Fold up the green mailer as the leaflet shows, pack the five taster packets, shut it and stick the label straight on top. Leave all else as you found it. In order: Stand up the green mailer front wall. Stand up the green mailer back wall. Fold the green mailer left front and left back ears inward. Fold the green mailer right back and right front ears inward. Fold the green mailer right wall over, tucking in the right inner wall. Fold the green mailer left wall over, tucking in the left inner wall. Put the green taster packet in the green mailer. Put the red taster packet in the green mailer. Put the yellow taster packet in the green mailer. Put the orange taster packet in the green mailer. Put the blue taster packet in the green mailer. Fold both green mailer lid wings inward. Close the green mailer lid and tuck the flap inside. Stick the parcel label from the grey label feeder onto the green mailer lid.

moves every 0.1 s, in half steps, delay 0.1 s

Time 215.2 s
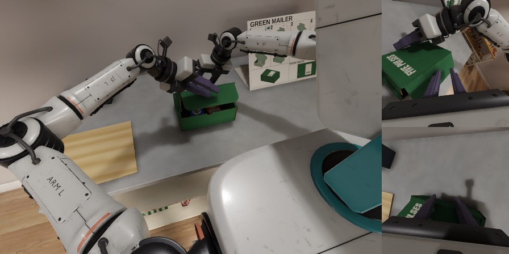C551 R504641415461591514589533531061e588567359 L516612374572562530569436467030e424571292

L497526500557500513500e474500457
Re499494498 L496526505554500513500e478500466
L494522509554498513500e487504475
L494520509548500512500e488516479
Re500498500 L496518508540500511500e492548481
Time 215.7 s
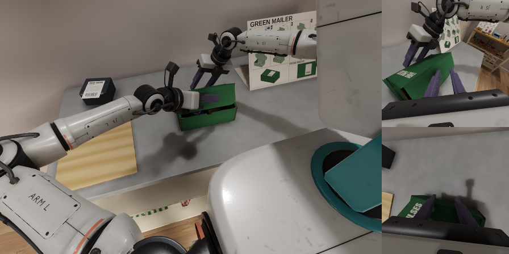C551 R504641415461591514589533530061e588566359 L516618375566547559575468442030e419572283

L497520510539500509500e494578477
L495522511543500511500
L495526511545498512500
L496530508544498510500
L498536504540498508500
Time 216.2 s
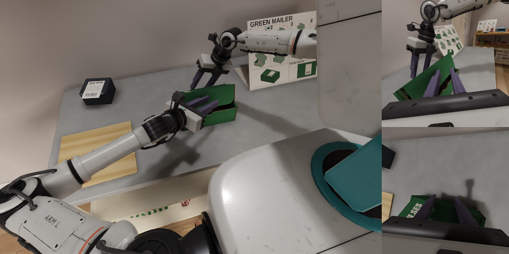C551 R504641415461591514589533530061e588566359 L516623375562526574576502435030e419599274

L498540501536498509500
L497542500530498508500
L496546498524498505500
L496550495518498504500
L496548495511496502500
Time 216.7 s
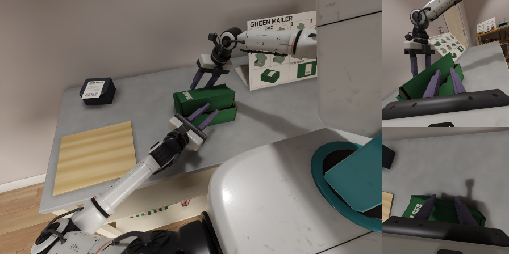C551 R504641415461591514589533530061e588566359 L516633373562509578575524438030e429622261

L494534499
L495518504498498501500
hold
hold
R499464508499500498460
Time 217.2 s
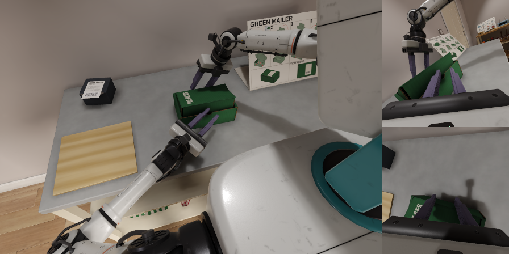C551 R504641415461591514589533530061e588566359 L517635373561506579575527440030e431625259

R498426511499502498460
R505414489499502496460
R513430456499502491460 L494514505
R519450427498504487469
R523468405497504485500
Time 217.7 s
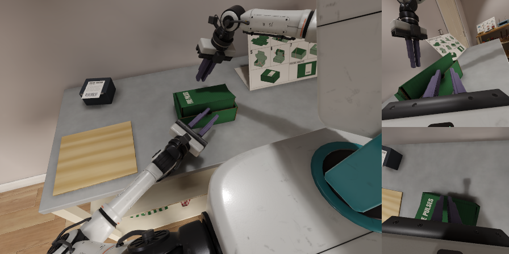C551 R506623407467593514592528528000e591552357 L517635373561506579575527440030e431625259

R526478395496502484500
R525486401496502484500
R516514427498502487500
R510544456 L491512501
R505544479498500497500 L485500486
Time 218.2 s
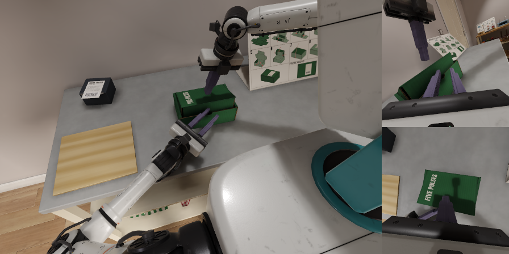C551 R512624385479597514595517526000e596541354 L517635372561506579575526439030e431625259

R503526493 L474486467
R501516494 L450466455499498498500
R501514494 L427462454496496495500
R501520494 L406468476490490480500e459440443
R501524494 L389478504484482465500e471452457
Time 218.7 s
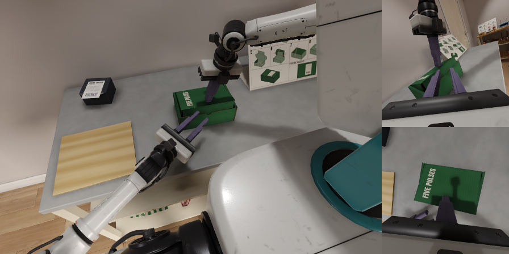C551 R512629383479597513595517526000e596543355 L502628362559507581578519441030e422613245

R502526496 L373486525479472454500e483464466
R500526497 L376492533478470452500e490476475
R500524497 L380496535478472449500e496486484
R502522499 L378498536478472449500e496488488
R500516500 L377498535477470450500
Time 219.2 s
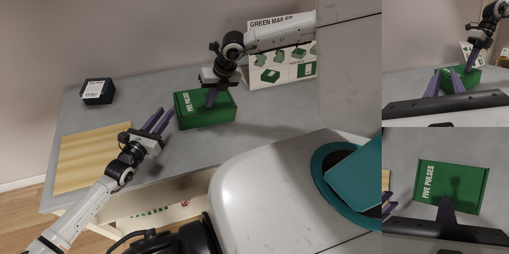C551 R512635383479597513595517526000e595546356 L468625370538503592588469464030e418605239

R500510500 L379498533477470450500
R500506500 L380500532478472449500
L377500532479472451500e501502502
L379502531478470452500e506520501
L379504531475470452500e519544509
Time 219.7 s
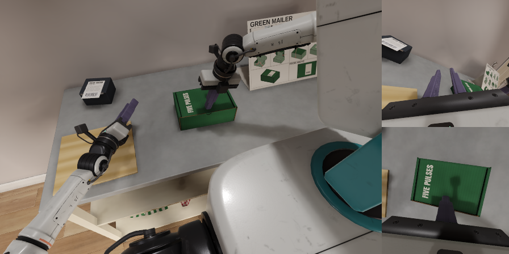C551 R512637383479597513595517526000e595546356 L435625379515511598568427498030e417604239

L379504531475472449500e521550519
L372508528475470449500
L378504529477472450500
L381504529478472452500
L384504527478470452500
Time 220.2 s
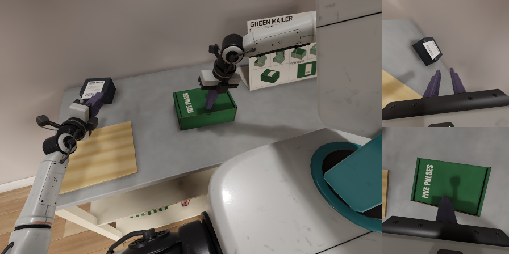C551 R512637383479597513595517526000e595546356 L402626387500530595523407529030e420610250

L394504524478472456500
L435502515486484473500
L476500505493494490500
hold
L498498501
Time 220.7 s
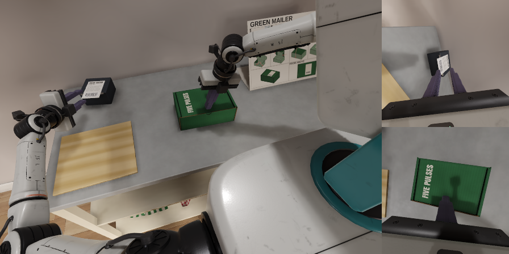C551 R512637383479597513595517526000e595546356 L387626390495541591497409541030e419608260

hold
hold
hold
Le491484494
Le485468489
Le483464490
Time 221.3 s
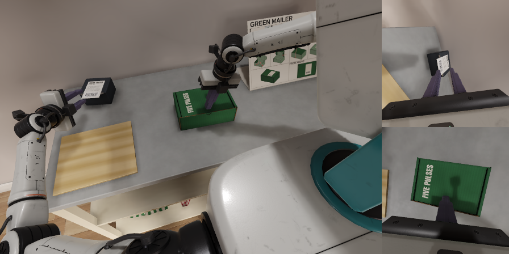C551 R512637383479597513595517526000e595546356 L387626391495541591498409541030e418604259

Le484464492
Le485464493
Le488466497
Le490470497
Le492472499
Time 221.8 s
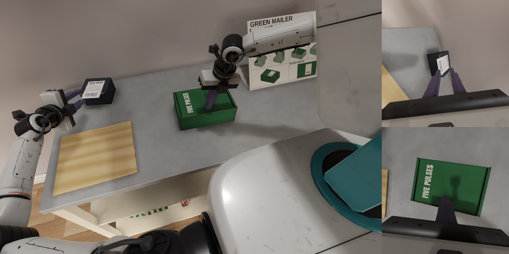C551 R512637383479597513595517526000e595546356 L387626390495541591498409541030e414595258

Le493474500
L501500502e494474499
Le494474502
L500500500500500500500
hold
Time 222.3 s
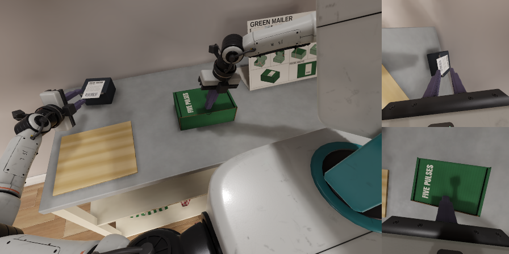C551 R512637383479597513595517526000e595546356 L387626391495541591498409541030e413589258

hold
hold
R502480503 L503518510513502501500
R504458505 L503536518528502502500
R503446510 L497546517533500501500
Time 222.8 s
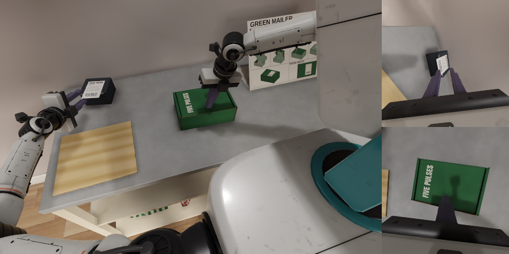C551 R513632383479597513595517526000e596545355 L388629393496531595499405531030e415597258

R517450530496500498500 L491542521531498502500
R535452559495502496500 L490540534530498503500
R547460579495502496500 L494534544521498502500
R548464584495502496500 L499520543
R548466584495502496500 L498502528
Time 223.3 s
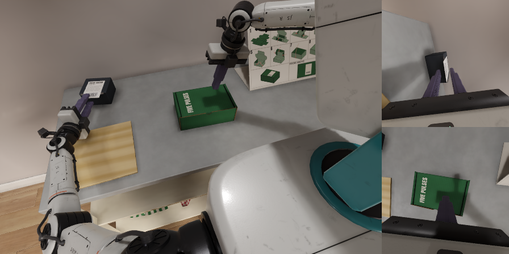C551 R522620399482598509596515524000e599545356 L386639402495510599499401510030e430619272

R549466581496502495500 L500498510
R534476557498500497500
R514490522 L500500500
hold
hold
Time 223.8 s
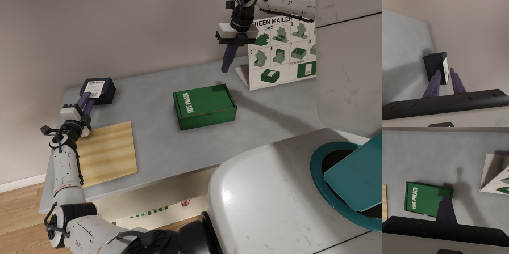C551 R529615411484598506596514523000e596548357 L386639403495511599499401511030e430618274

L501498502500500500470
hold
L500500500
hold
hold
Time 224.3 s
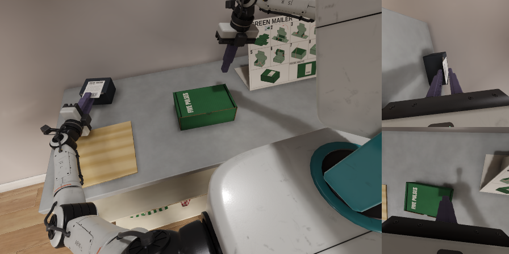C551 R529615411484598507596514523000e596548357 L386638403495511599500401511001e430618274

hold
hold
L500490500
L499468498497500500500
R500500500 L501442492
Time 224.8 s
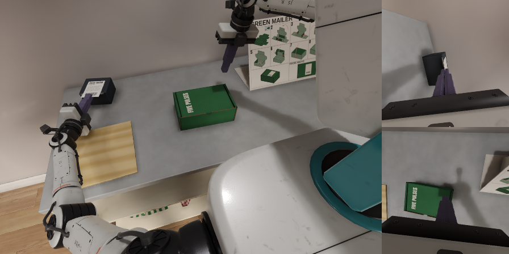C551 R529615411484598507596514523000e596548357 L386635403495511599499401511000e428617273

L504432482503500500500
L535444480
L576462479503498500500
L606476480503496500500
L618486482500496500500
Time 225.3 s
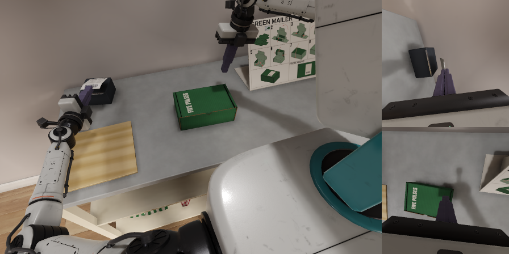C551 R529615411484598507596514523000e596548357 L401622398492509599500400509000e419608257

L620490482e474446482
L616496480499498498500e488470494
L616498480497498500500
L615494481498496501500
L618494482
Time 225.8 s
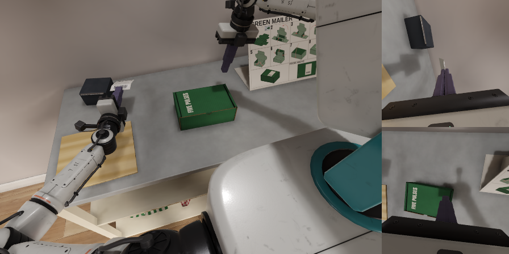C551 R529615411484598507596514523000e596548357 L433620392488511599499401511000e415599256

L618494482499498498500
L616494483499496498500
L618494482498496501500
L618494482498496501500e537544557
L615494481500496500500e546546563
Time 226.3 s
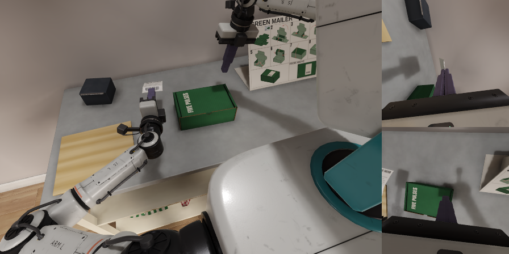C551 R529615411484598507596514523000e596548357 L466619387485512598498401512000e422609268

L613492483500496500500e558552567
L615494481499496498500e570554570
L618494482499496498500e583552571
L616494483498496501500e594546568
L615494481498496501500e603540564
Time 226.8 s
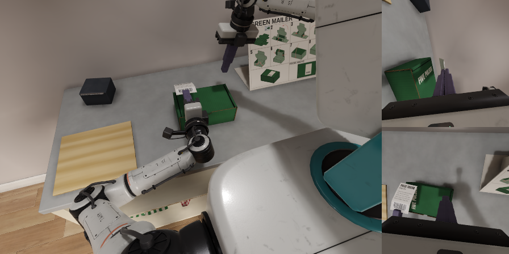C551 R529615411484598507596514523000e596548357 L498617382481513597498401513000e443623287

L615496481499496498500e608534558
L587512501499496498500
L547534528
L518534532
L506516515
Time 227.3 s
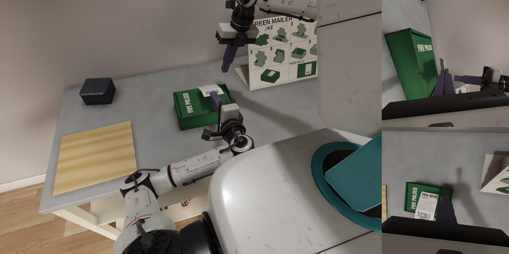C551 R529615411484598507596514523000e596548357 L517621384478514597497401513000e462629296

hold
hold
hold
R473516490 L496516498
R448530479 L495532496
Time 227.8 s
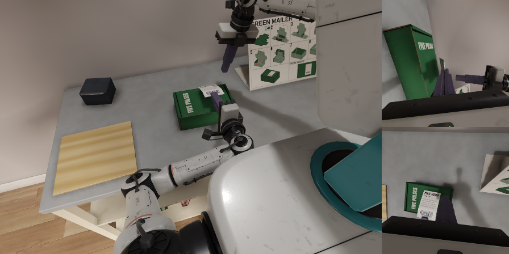C551 R527616410484598507596514523000e595548357 L517623384479514597497401514000e462629295

R437534474 L495538496
R441534476500502500500 L498536497
R452540481 L498530497
R464546484e473516497 L499522498
R480548492e483516500 L500514500
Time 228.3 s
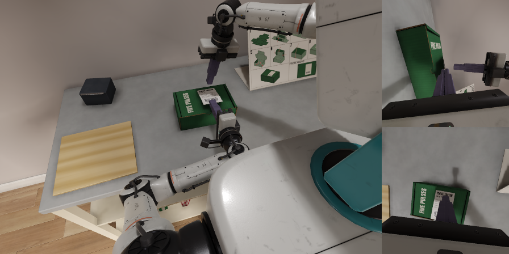C551 R513627404484599507597514522000e584553356 L516632383479514597497401513000e461632292

R492548496
R500540500
R501528502
R500520500
R500516500
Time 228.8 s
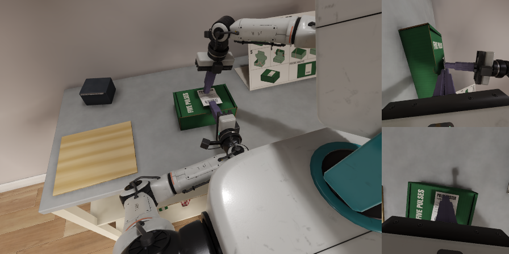C551 R512636404484598507596514522000e583557357 L516632383479514597497401514000e461632292

R500516500
hold
hold
L500500500500500500512
hold
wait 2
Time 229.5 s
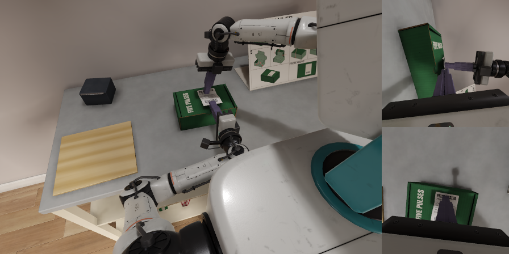C551 R512636404484598507596514522000e583558357 L516632383479514597497401513012e461632292

hold
hold
hold
hold
hold
hold
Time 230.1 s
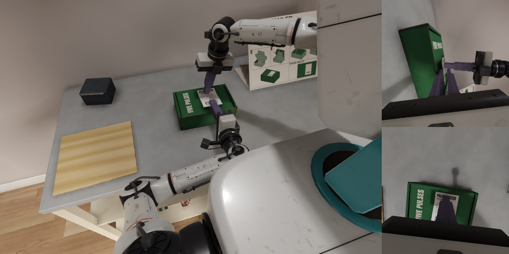C551 R512636404484598507596514522000e583558357 L516632383479514597497401513012e461632292

L501500494
L504500485
L506500474e496502495
L505496466
L501486457
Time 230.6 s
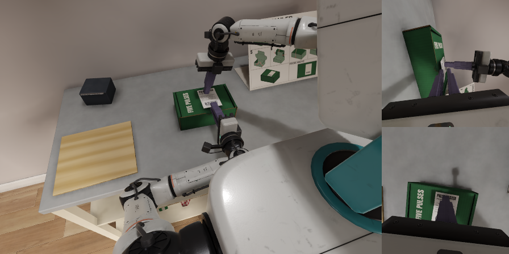C551 R512636404484598507596514522000e583558357 L517632378479514597497401513012e460633290

L493476446
L470470452
L437470474
L416474489e420468471
L409474494e414458466
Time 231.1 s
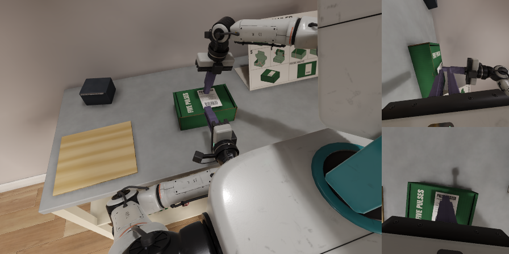C551 R512636404484598507596514522000e583557357 L506624367479514597497401514012e448630284

L409472494e418456458
L411474493e420454451
L432480495
L469490498
L494498502
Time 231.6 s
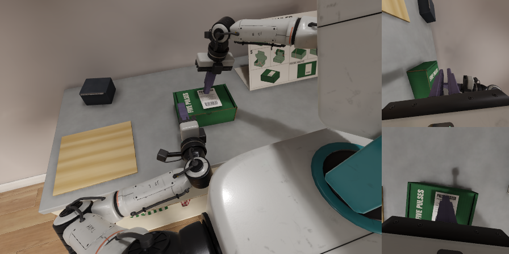C551 R512636404484598507596514522000e583557357 L487618365479514597497401514012e431620274

hold
R502506499 L500502503500500500500
R502492496
R504484478
R510484449
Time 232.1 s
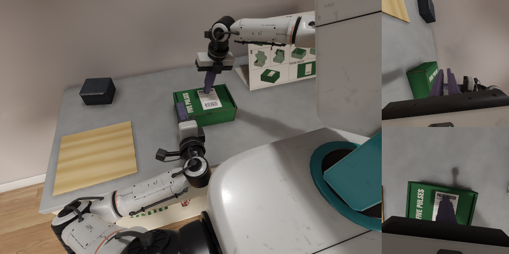C551 R512634402484598507596514522000e585555357 L487618366479514597497401514012e431620274

R513498443
R510516466
R502522486
R499518496
R500512500
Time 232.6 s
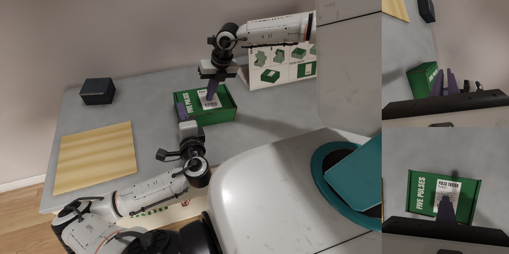C551 R514636394484598508596514522000e590552357 L487618366479514597497401513012e431620274

hold
R500504497 L498502501
R501490494
R504482478
R509484451
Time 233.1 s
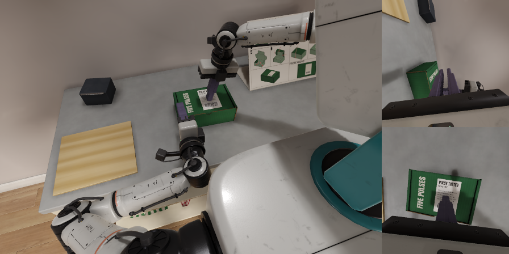C551 R514635392484598507596514522000e591550357 L487618366479514597497401514012e431620274

R513500449
R507516468
R503522488
R502520496
R500512500
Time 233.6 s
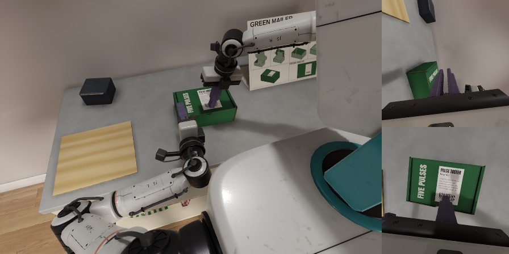C551 R516637384484598508596514522000e595548356 L487618366479514597497401514012e431620274

hold
hold
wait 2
R502492499500500500540 L500500500500500500528
R502472499
R506438498 L500500500
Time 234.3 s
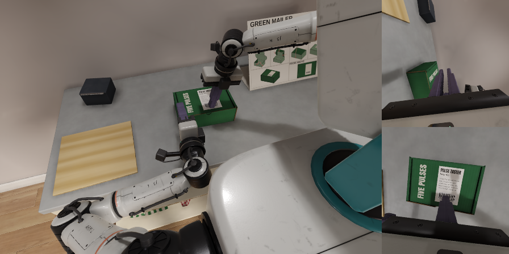C551 R516635384484598507597514522000e595547356 L487618366479514597497401514013e431620274

R516416496e520454483
R546420499
R575436505499500498500
R591446511
R594448511
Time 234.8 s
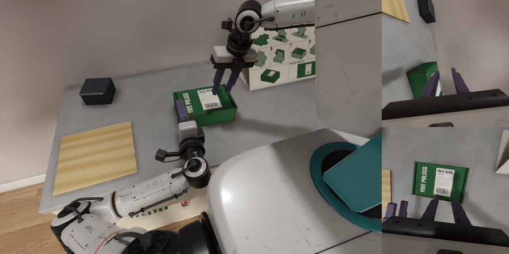C551 R528616384484598508596514522040e611537352 L487618366479514597497401513040e431620274

R593450509
R587454508
R556472506
R521490502
hold
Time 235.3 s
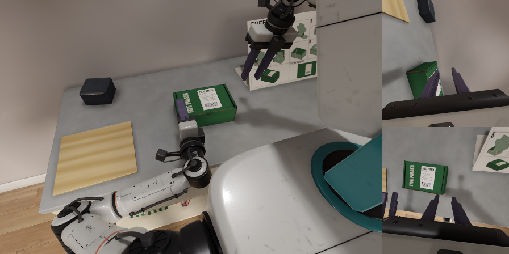C551 R549605386483598507596515522040e627535347 L487618366479514597497401513040e431620274

hold
hold
hold
hold
hold
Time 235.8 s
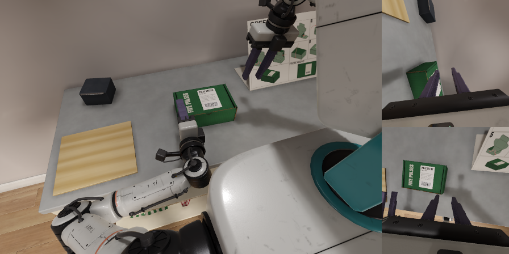C551 R549605386484598507597514522040e626535347 L487618366479514597497401513040e431620274

hold
hold
hold
hold
hold
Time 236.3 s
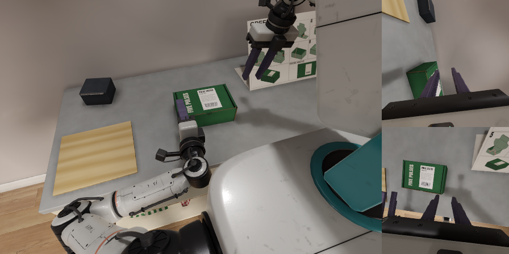C551 R549605386484599507597514522040e626535347 L487618366479514597497401513040e431620274

done
